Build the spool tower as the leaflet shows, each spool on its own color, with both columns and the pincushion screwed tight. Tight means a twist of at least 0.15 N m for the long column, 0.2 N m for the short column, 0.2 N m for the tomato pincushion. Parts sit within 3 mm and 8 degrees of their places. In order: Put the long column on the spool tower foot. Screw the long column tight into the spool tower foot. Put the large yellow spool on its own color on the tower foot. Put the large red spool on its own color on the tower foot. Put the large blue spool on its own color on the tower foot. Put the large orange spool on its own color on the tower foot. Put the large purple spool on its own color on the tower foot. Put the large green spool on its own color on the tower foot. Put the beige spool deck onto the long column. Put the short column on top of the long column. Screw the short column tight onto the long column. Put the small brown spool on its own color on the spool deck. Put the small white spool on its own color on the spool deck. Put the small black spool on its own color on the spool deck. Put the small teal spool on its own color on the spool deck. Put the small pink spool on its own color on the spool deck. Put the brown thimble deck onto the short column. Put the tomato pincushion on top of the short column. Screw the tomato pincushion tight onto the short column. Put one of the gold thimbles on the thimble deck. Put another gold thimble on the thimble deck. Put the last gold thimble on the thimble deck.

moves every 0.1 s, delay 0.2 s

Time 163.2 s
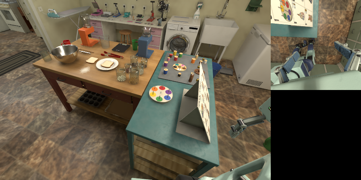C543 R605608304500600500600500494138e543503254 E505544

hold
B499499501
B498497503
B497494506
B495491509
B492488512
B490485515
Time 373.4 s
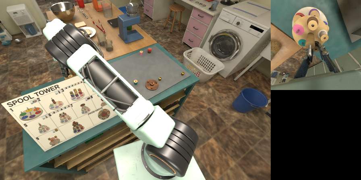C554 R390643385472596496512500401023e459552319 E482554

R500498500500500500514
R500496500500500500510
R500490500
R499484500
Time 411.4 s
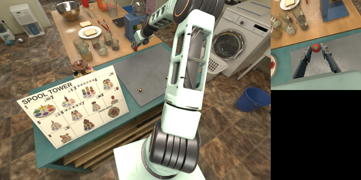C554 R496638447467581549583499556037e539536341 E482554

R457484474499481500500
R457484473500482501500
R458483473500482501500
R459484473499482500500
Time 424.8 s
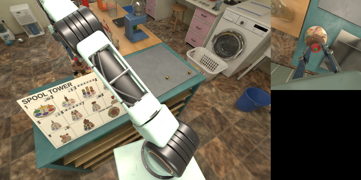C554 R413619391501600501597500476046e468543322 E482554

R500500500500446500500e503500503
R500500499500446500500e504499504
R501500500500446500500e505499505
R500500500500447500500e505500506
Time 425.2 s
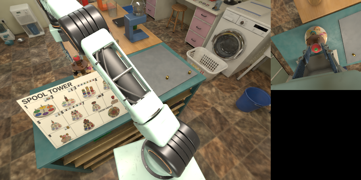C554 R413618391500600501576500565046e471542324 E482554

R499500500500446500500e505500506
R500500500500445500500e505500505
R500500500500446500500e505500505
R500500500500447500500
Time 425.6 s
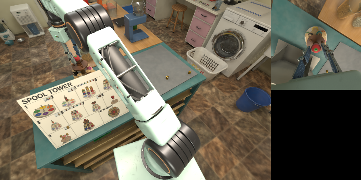C554 R413618391499600500514500599046e472542326 E482554

R500500500500446500500
R500500500500445500500
R500500500500446500500
R500500500500445500500
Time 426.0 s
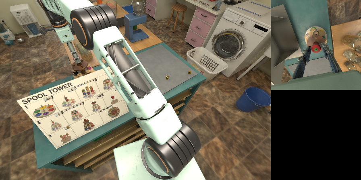C554 R413618391499600500437500578046e475543328 E482554

R500500500500445500500
R500500501500446500500
R500500501500447500500
R500500500500449500500
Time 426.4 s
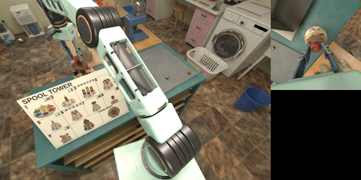C554 R413618391500600499400500505046e477544331 E482554

R500500499500461500500
R500501499500476500500
R500501499500482500500
R500501500500484500480e509503508
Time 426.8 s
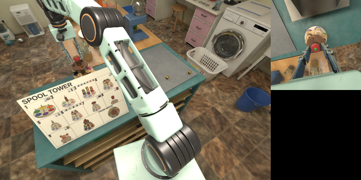C554 R413618391500600499420500440046e478545333 E482554

R500501501500490500500e510504510
R501501501500499501500e505502505
R500501499500516500500e501500499
R500502499500535500500
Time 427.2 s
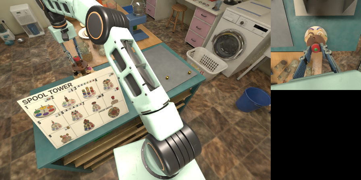C554 R413619391500600500431500428037e481546335 E482554

R500502500500547500500
R500502500500553500500
R499502500500555500500
R499502500500555500500
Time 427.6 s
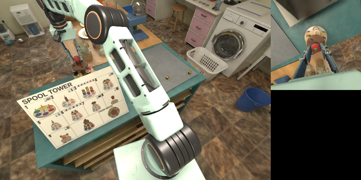C554 R413619391500600500403500474037e480545335 E482554

R500502500500556500500
R500502500500556500500
R500502500500556500500
R500501500500555500500
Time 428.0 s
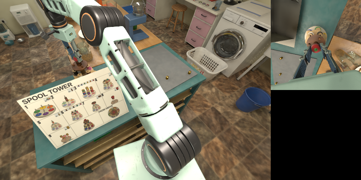C554 R413619391500600500416500554037e478544332 E482554

R500502500500555500500
R500502500500555500500
R500502500500555500500
R500502500500555500500
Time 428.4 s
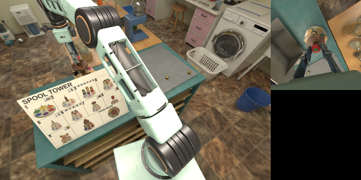C554 R413619391500600500483500599037e476543330 E482554

R500502500500555500500
R500502500500554500500
R500502499500555500500
R500502499500556500500
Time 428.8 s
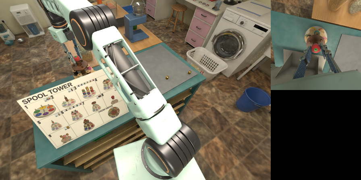C554 R413619391500600500561500579037e474543328 E482554

R500502499500555500500
R500502500499556500500
R500502500499555500500
R500502500500554500500
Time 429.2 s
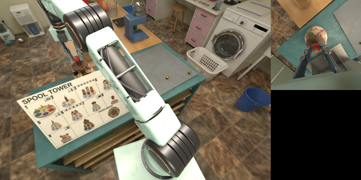C554 R413619391500600501600500507037e472542325 E482554

R500502499500555500500
R499501500500555500500
R500501500500555500500
R500501500500555500500
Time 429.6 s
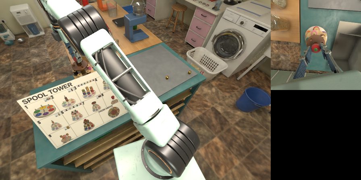C554 R413619391500600500573500431037e469543324 E482554

R500501500500555500500
R499501500500555499500
R499502500500554500500
R500502500500553500500
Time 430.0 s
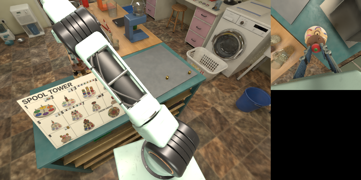C554 R413619391500600500498500400037e467544322 E482554

R500502500500541500500
R500502500500528500500
R500502500500521500500e494504496
R500502500500517500500e488508493
